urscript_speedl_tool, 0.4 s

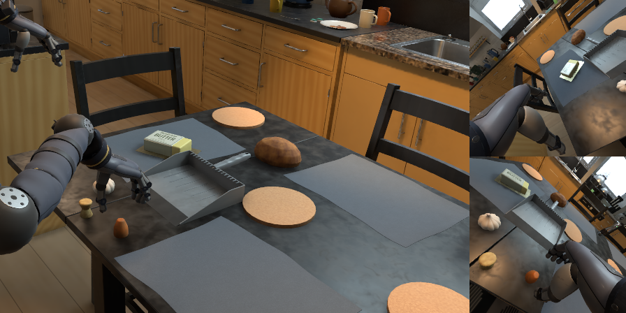R -211 619 1015, 0 100 0, 74 0 67, 67, tips 15 6 125, 21 88 126, 4 88 125, -12 89 122, -28 91 109. L -493 431 1365, 0 100 0, -76 0 -65, 96, tips 15 12 123, 21 -106 124, 4 -106 125, -13 -107 122, -28 -104 102. Camera 711, 3 44 90, 100 -7 0

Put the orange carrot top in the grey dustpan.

speedl(in_tool([-0.003, 0.002, 0.005, 0.00, 0.00, 0.00]), a=5) # right
rq_move(76) # right
set_thumb([0.000, 0.000, 0.000]) # right
set_index([0.000, 0.000, 0.000]) # right
set_middle([0.000, 0.000, 0.000]) # right
set_ring([0.000, 0.000, 0.000]) # right
set_little([0.000, 0.000, 0.000]) # right
speedl(in_tool([0.002, -0.004, 0.004, 0.00, 0.00, 0.00]), a=5) # left
rq_move(0) # left
set_thumb([0.000, 0.000, 0.000]) # left
set_index([0.000, 0.000, 0.000]) # left
set_middle([0.000, 0.000, 0.000]) # left
set_ring([0.000, 0.000, 0.000]) # left
set_little([0.000, 0.000, 0.000]) # left
